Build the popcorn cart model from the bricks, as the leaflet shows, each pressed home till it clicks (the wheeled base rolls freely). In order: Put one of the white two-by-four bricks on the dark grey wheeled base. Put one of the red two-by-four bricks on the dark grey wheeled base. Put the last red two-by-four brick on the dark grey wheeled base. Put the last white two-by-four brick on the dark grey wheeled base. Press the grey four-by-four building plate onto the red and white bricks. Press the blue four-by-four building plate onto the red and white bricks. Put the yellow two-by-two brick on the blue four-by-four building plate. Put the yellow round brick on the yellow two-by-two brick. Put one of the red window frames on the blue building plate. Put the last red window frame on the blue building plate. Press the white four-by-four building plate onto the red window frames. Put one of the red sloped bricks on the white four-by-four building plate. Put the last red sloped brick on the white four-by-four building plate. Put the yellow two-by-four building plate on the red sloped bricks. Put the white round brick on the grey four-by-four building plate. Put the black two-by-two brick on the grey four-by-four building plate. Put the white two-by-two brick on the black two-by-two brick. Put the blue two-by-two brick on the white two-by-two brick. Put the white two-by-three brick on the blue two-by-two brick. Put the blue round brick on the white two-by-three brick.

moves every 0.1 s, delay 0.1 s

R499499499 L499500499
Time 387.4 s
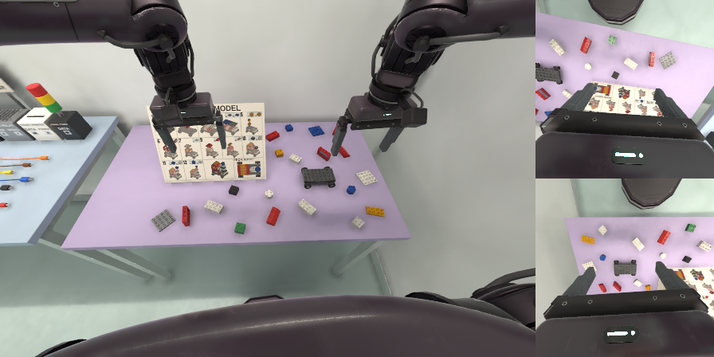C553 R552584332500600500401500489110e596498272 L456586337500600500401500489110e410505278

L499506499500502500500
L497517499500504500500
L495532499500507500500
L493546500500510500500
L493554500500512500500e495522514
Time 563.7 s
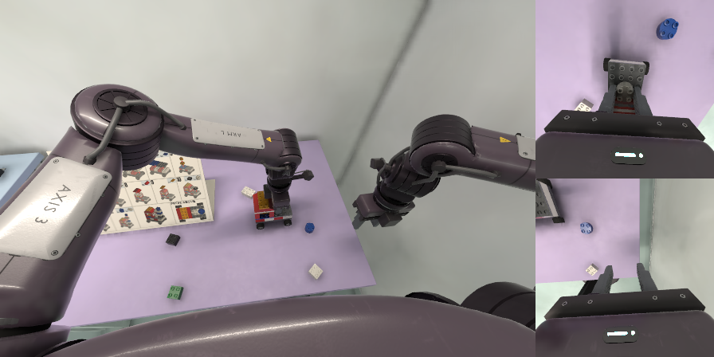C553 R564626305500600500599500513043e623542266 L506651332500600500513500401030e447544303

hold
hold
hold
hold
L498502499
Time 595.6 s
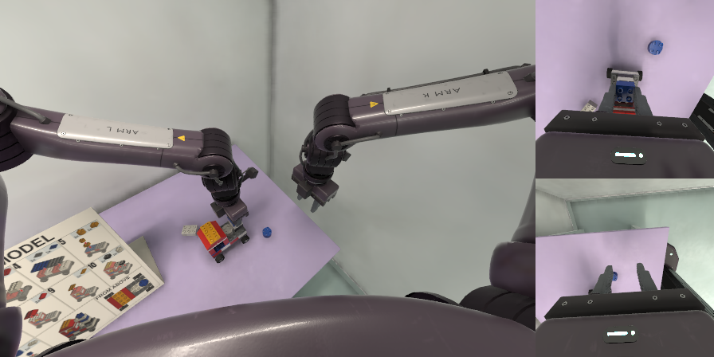C553 R527626321500600500563500423042e591527301 L473641316500600500563500423031e410537295

hold
hold
L499502498
L499500498500500500512
hold
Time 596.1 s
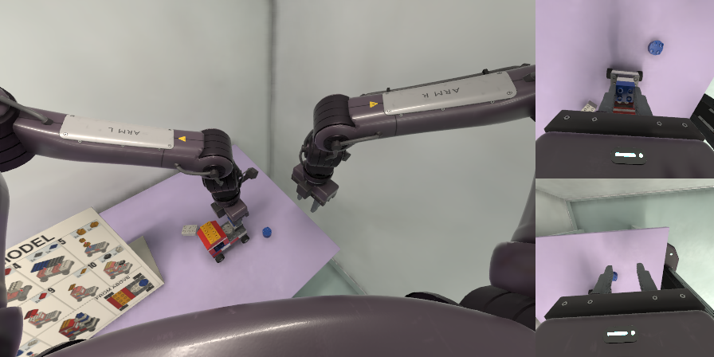C553 R527627321500600500563500423042e591527301 L473641316500600500563500423031e410537295

hold
hold
hold
hold
L499486499
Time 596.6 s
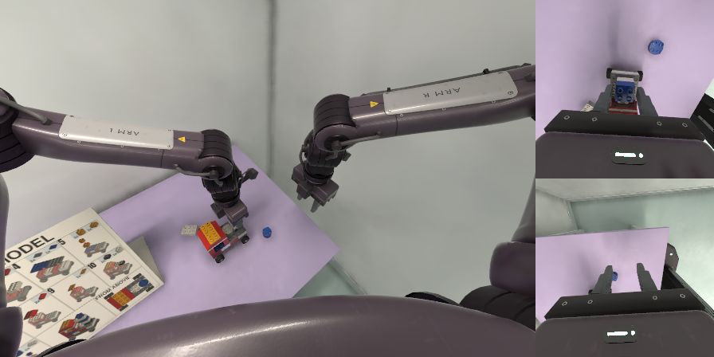C553 R527626321500600500563500423042e591527300 L472641315500600500563500423043e410537295

L496473499500502500505
L483465499500508500500
L469464499500514500500
L453475500500522500500e466481471
L441491500500528500500e463489467
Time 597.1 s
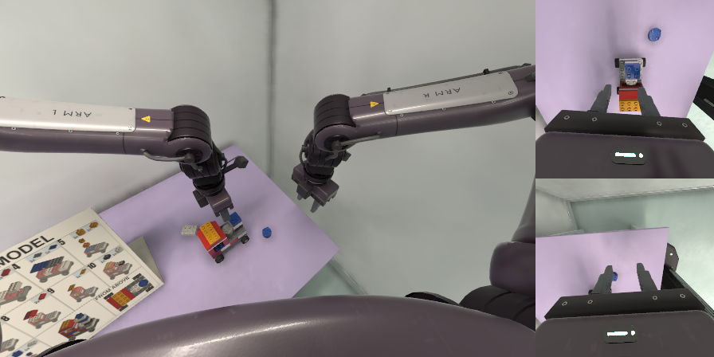C553 R527626321500600500563500423042e591527300 L463626315501600500550500414048e402529288

L438502500500529500500
L442511500500528501500
L457527500500522501500e479519485
L473542500500514501500e489530499
L487548500500507501500e494536506
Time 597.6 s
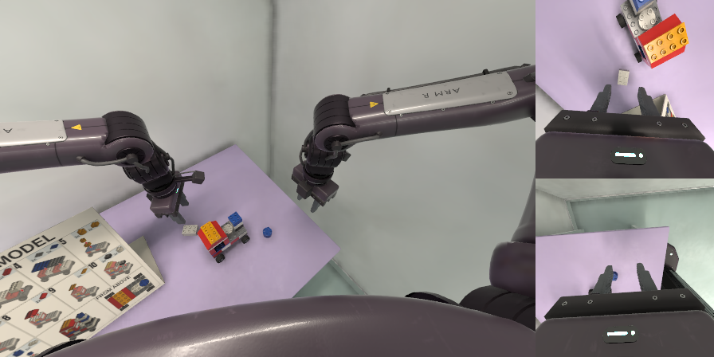C553 R527626321500600500563500423042e592527301 L435634316500600500505500400048e385530273

L497545500e499535509
L501538499e501530508
L501529498
L501519498
L501511499
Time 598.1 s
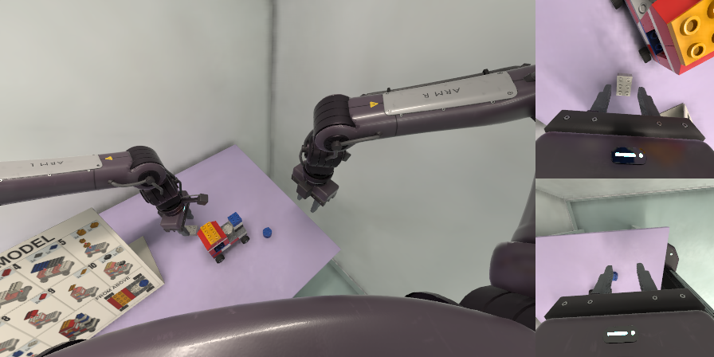C553 R527627321500600500563500423042e592527300 L433655316500600500501500400048e384546276

hold
L500501500
hold
hold
L500507500
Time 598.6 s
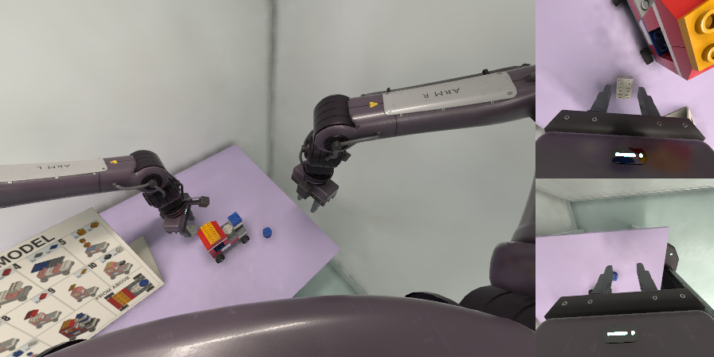C553 R527627321500600500563500423042e591527300 L433657316500600500502500400048e384548277

L500515500
L500518499
L500515500
L500508499
L501502499
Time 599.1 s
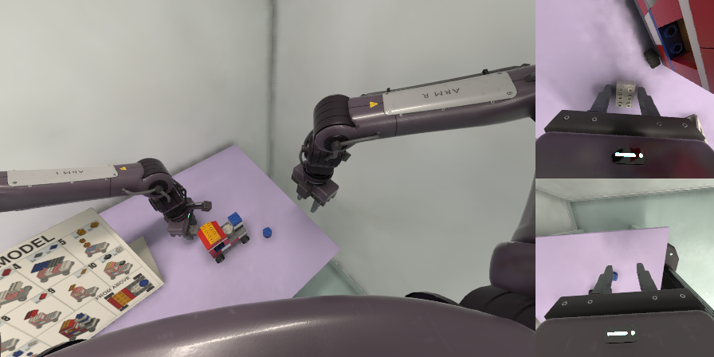C553 R527627321500600500563500423042e591527300 L433665316500600500501500400048e386551278

hold
L500499499500499500470
hold
hold
hold
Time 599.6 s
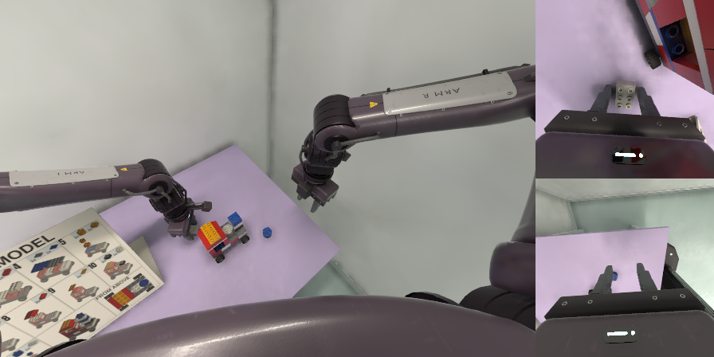C553 R527627321500600500563500423042e591527300 L433665316500600500502500400048e386552278

hold
hold
hold
hold
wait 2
L501486499
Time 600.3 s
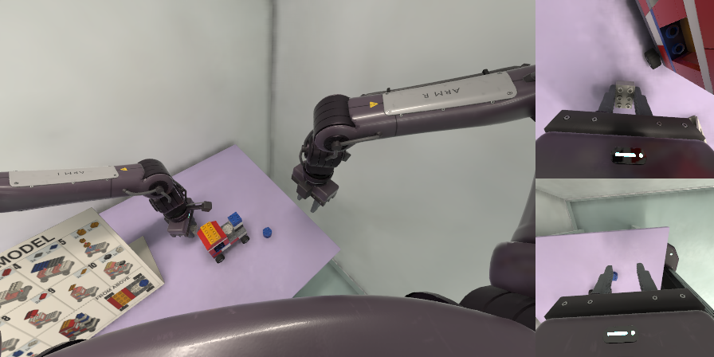C553 R527627321500600500563500423042e591527300 L433665316500600500502500400031e386552278

L501471499
L500455499
L501444499500500500500
L504438499500499500500
L509440498500496500500e501473494
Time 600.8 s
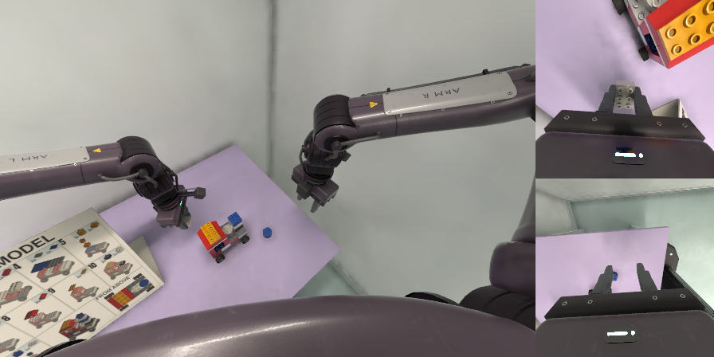C553 R527627321500600500563500423042e592527300 L433644317500600501503501400031e382544274

L526452498499488500500e513470508
L544466498499479500500e527473523
L556481498499474500500e538476532
L560492497500472500500e541487534
L555498497500474500500e539498531
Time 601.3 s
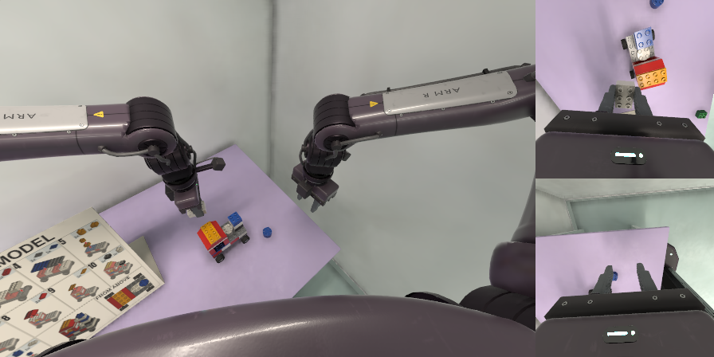C553 R527626321500600500563500423042e591527301 L453624316500600500535500406031e391529279

L547501497500477500500
L533507498500483499500
L519513498500490499500
L508513498
L501510499501499500500
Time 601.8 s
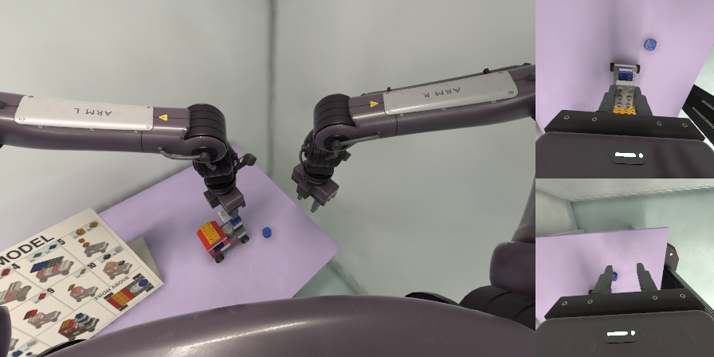C553 R527626321500600500563500423042e591527300 L472628315500600499563499422031e407531292

L499505500
hold
hold
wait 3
L500503499
L501506499
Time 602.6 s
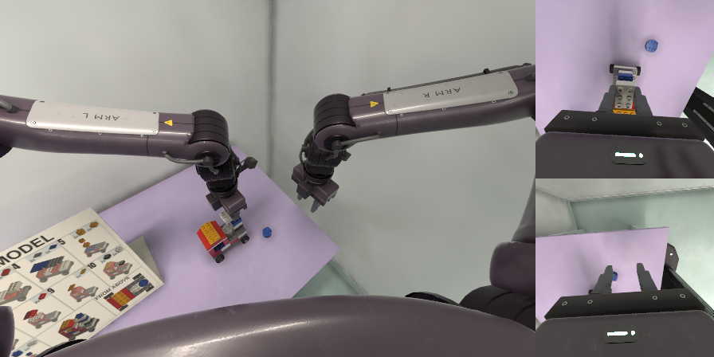C553 R527626321500600500563500423042e591527300 L472630315500600500563500422031e408532293

L501507499
L500506499
L500505499
L499504499
L499504498
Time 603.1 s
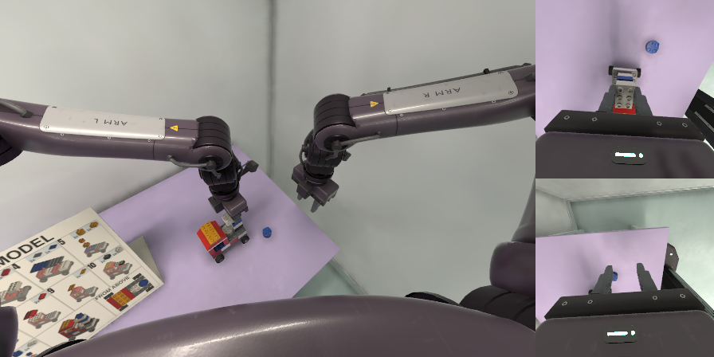C553 R527626321500600500563500423042e591527300 L473634315500600500563500422031e409534293

L499504498
L500504499
L500504499
L500505499
L499507498
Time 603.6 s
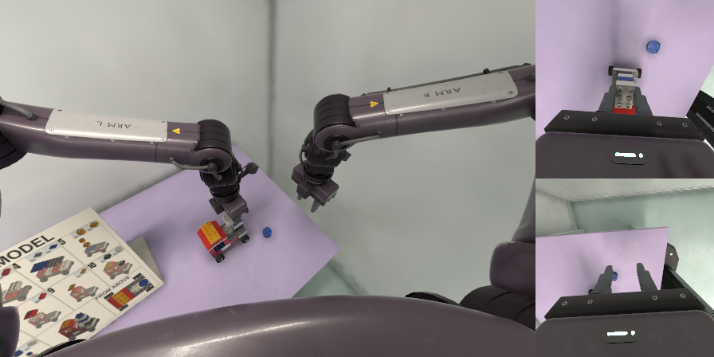C553 R527626321500600500563500423042e591527301 L473635315500600500563500422031e409536294

L499506498
hold
hold
L499502498
L499500498500500500512
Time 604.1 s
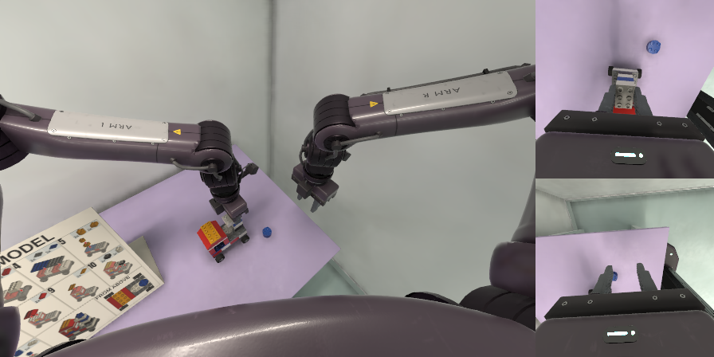C553 R527626321500600500563500423042e591527301 L473636315500600500563500422031e409536294

hold
L500499499
hold
L500499499
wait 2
R495491498500501500500 L499487499
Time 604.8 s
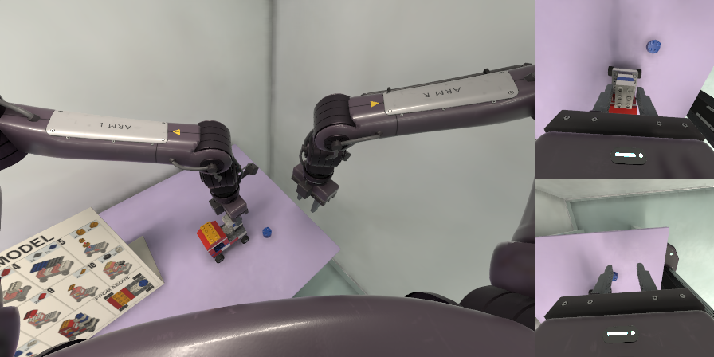C553 R527626321500600500563500423042e591527300 L473636315500600500563500422043e409536294

R487487496500502500505 L497474501
R474505492500504500500 L488465508e493479490
R463529489500505500500 L478464516e491470485
R458541489500506500500 L465475526e488477484
R458544490501506500500 L458489532e486491487
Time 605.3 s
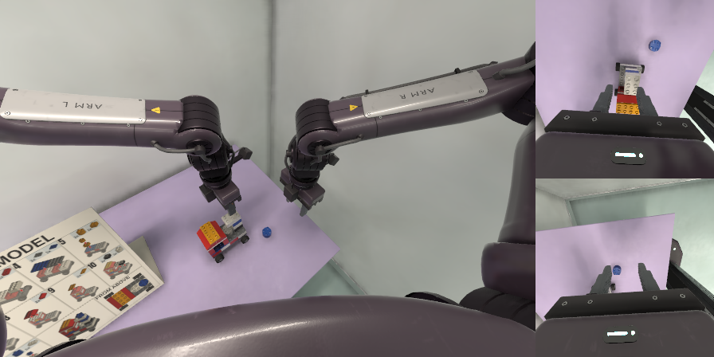C553 R517630319500600500559500419047e582528306 L467623319500600501563501422043e405527290

R463542490501505500500 L459498531
R469537491500505500500 L465502526
R480531493 L477508518
R490526496 L488514509
R497518498501501501500 L495513503e500512505
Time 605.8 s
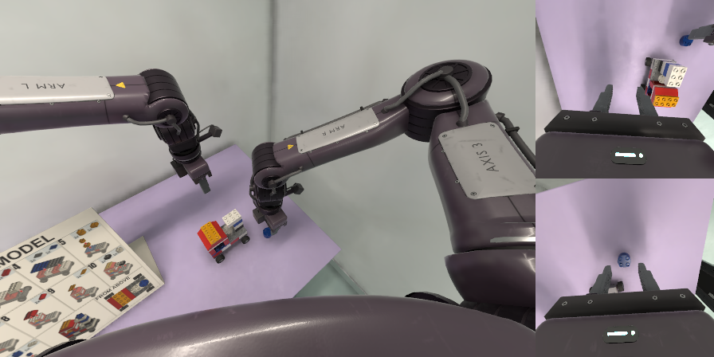C554 R499651314501600499551499414047e562543314 L449622334500600500563500422043e400525285

R500511499 L499509501
R501505499 L501504499500500500500
hold
hold
L501500499
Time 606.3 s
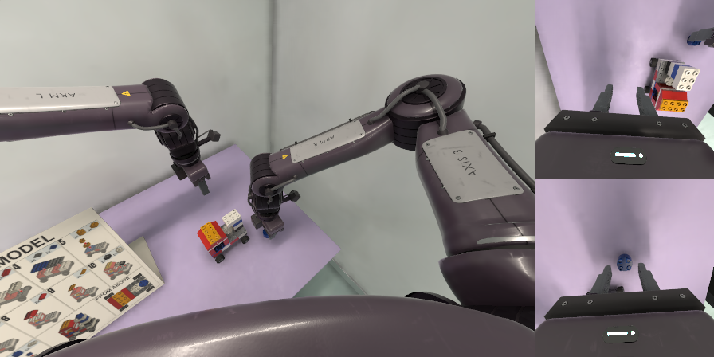C554 R498657314500600500551500414047e560547315 L447626335500600500563500422043e399529286

hold
hold
R501499500 L501499499
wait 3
R501508499
R501516500e494507501
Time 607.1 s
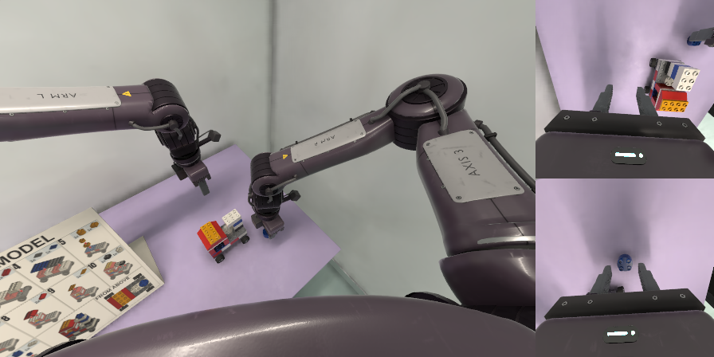C554 R498657314500600500551500414047e560547315 L447626335500600500563500422043e399529286

R500518500
R500515500 L501500499
R501509499
R501502499500500500500
hold
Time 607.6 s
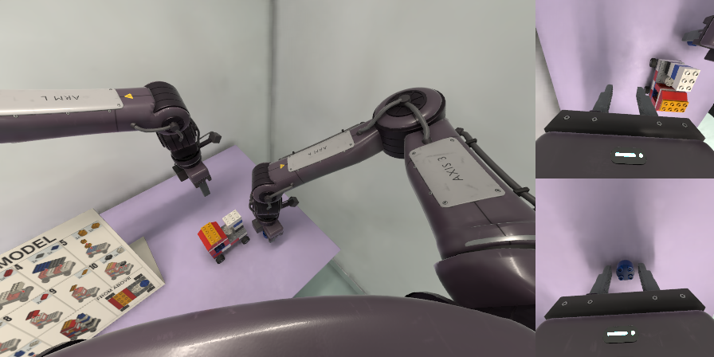C554 R498666314500600500551500414047e557552315 L448628335500600500563500422043e400529286

R500499499500500500470
hold
hold
hold
hold
hold
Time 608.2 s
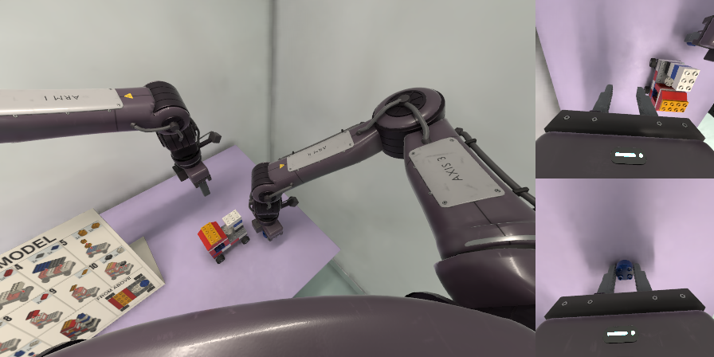C554 R498666314500600500551500414030e557552315 L448627335500600500563500422043e400529286

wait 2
R501486499 L499489500
R500471499 L495480503
R497455499 L482479513
R493444499500499500500e504468497 L470486523
R482441500500497499500e493465496 L463494529
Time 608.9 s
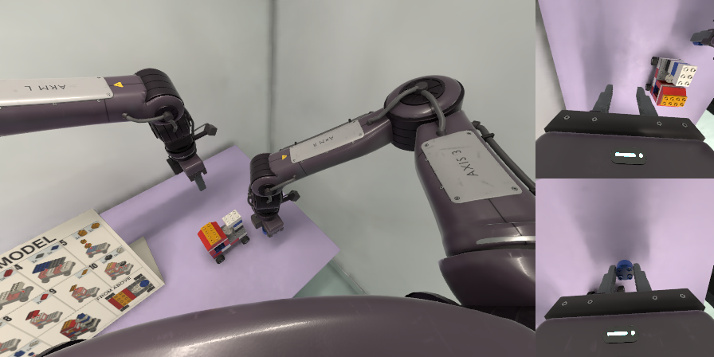C553 R497655314500600500551500414030e560546315 L444621338500600500563500422043e398527284

R473443501499495499500e482469495 L461501530
R465447500499493499500e474472494 L464504527
R462452501500493500500 L471505522
R464467500500493500500 L482510513
R469482499500494500500e469488493 L492514506
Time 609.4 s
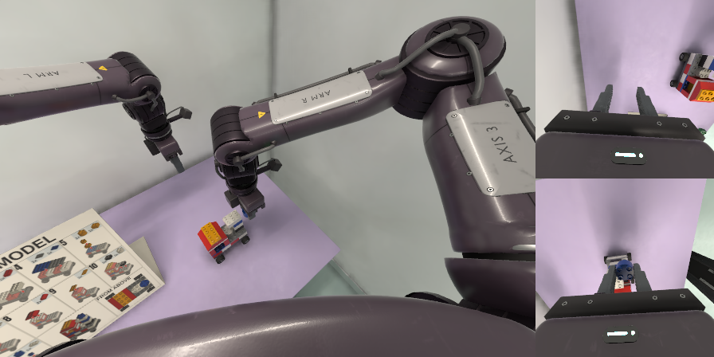C554 R482625315500600500559500419030e551528312 L425621353500600499563499422043e401528286

R482503499e477493495 L498513502
R495519500e488503499 L501508500
R502520500 L502504499
R502512499
R501505499
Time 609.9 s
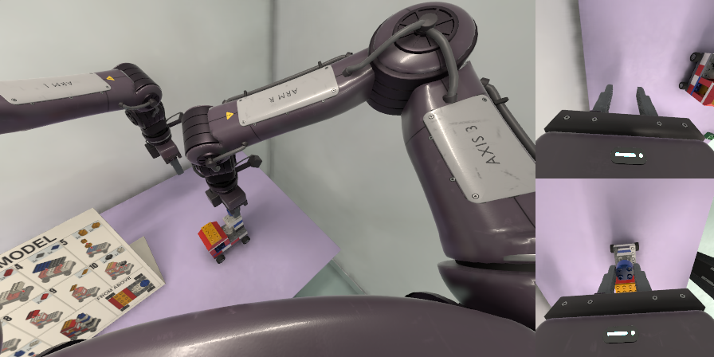C554 R473626315501600500563499422030e541527310 L423627356500600500563500422043e402531288

hold
hold
hold
hold
hold
R502499499
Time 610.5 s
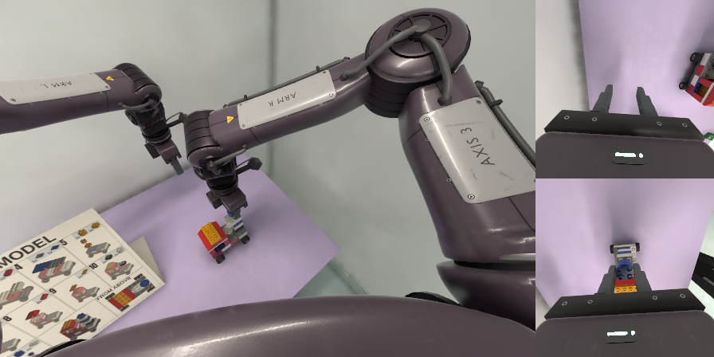C554 R473628315501600500563500422030e541528310 L422627356500600500563500422043e401531288

L502499498
R502499499
L501498499
hold
hold
hold
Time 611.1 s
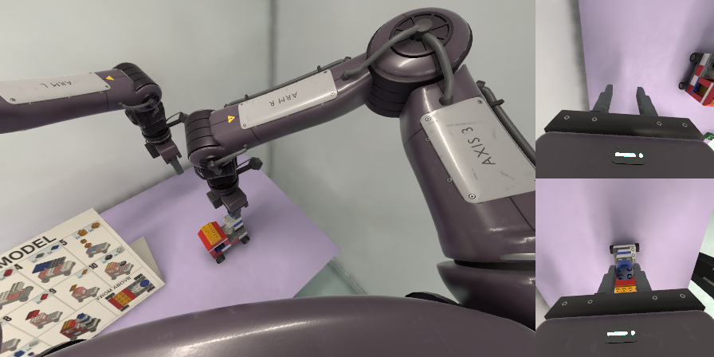C554 R473628315501600500563500422030e541528310 L423627356500600500563500422043e402531288

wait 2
R501503498
R500506498
R500506498
R501504499
R502504499
R501503499
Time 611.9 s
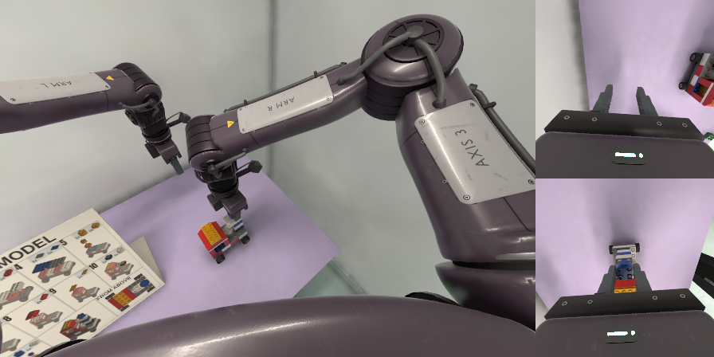C554 R473630315501600500563500422030e540529311 L423627356500600500563500422043e402531288

R501503499
R501504499
R501506499
R502507499
L501500499
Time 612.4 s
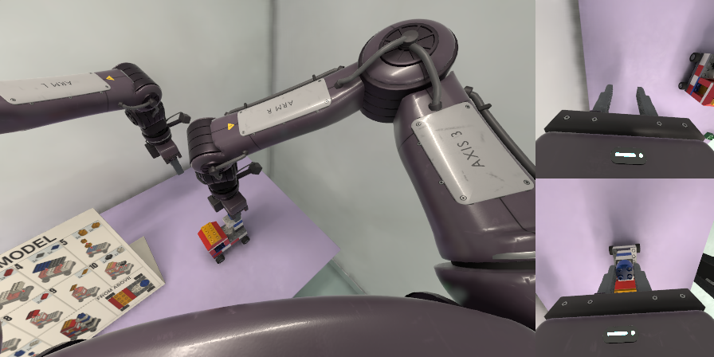C553 R473632315500600500563500422030e540530311 L422627356500600500563500422043e401531288

R502505500
hold
hold
hold
hold
R502502499
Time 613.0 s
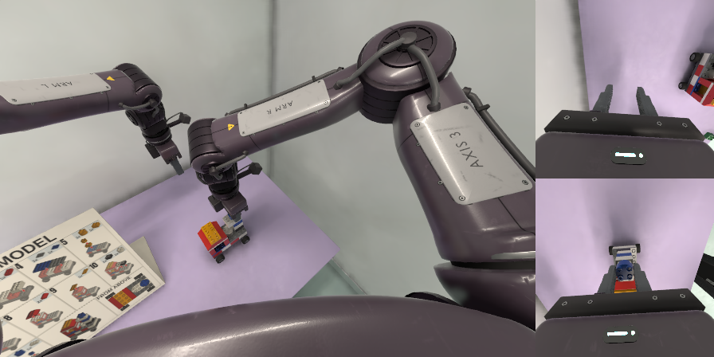C553 R473632315500600500563500422030e540531312 L422627356500600500563500422043e401532289

R502500499500500500512
hold
hold
hold
hold
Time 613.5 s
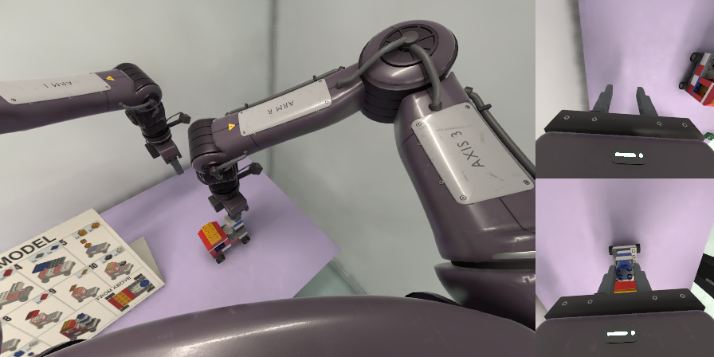C554 R473632315500600500563500422030e540530311 L423627355500600500563500422043e402531288

hold
hold
hold
R501486499 L501499499500500500540
R504472498500500500540 L501499499500500500540
R517463495500500500540 L501499498500500500540
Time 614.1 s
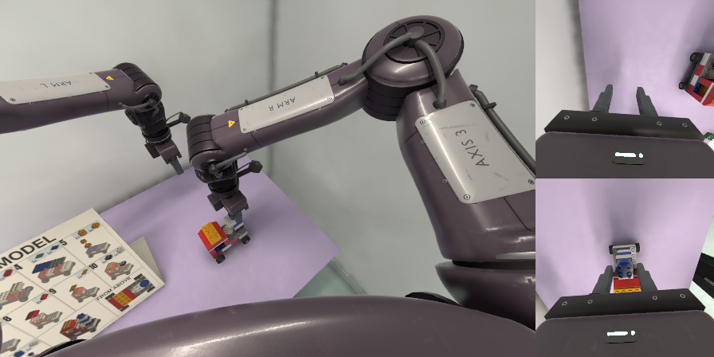C554 R473628315500600500563500422042e541529311 L423627355500600500563500422043e402531288

R531461492500500500540e534475495 L501499498500500500540
R546471489500500500540e546479494 L502499499500500500540
R556484486500499500540 L502499499500500500534
R555492486500500500540
R548495488
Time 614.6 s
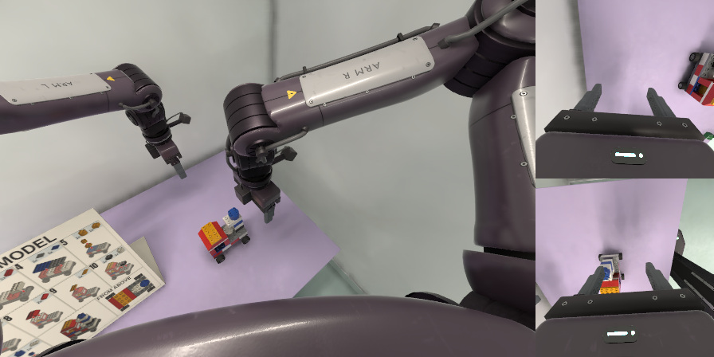C554 R495614310500600501563500423081e561519308 L423627355501600499563499422084e401532288

R538497489
R529497491
R520498494e518500493
R513499496e511498495
R506499498
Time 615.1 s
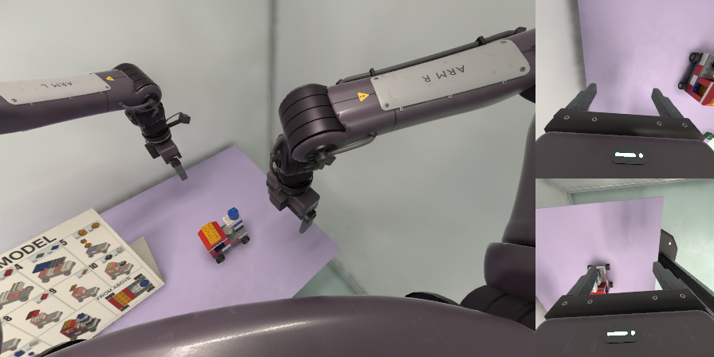C553 R511613306500600501563500422100e580519303 L422627356500600500563499422101e401532288

hold
hold
hold
hold
R500500498 L500499498
hold
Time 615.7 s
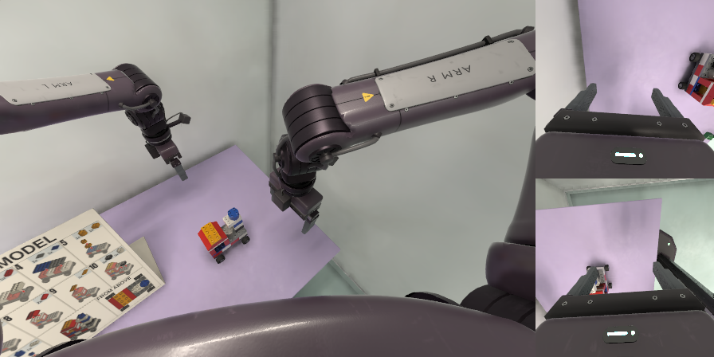C554 R512613305500600500563500422100e582519302 L422627356500600500563499422101e401532288

hold
hold
hold
hold
hold
